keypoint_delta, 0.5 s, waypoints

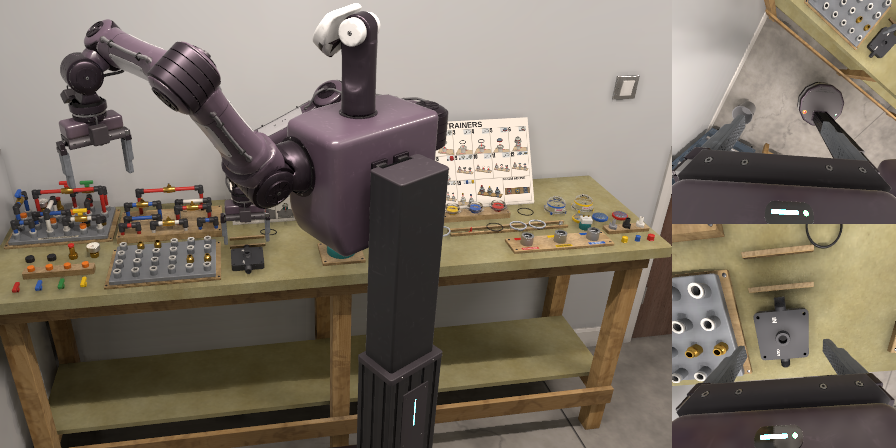R -258 984 1685, 0 100 0, 99 0 16, 110. L -476 567 1228, 0 100 0, 78 0 62, 110. Base. Camera 1064, 0 49 87, 100 0 0

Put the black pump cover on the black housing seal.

R498563497 L500500500 B500500500
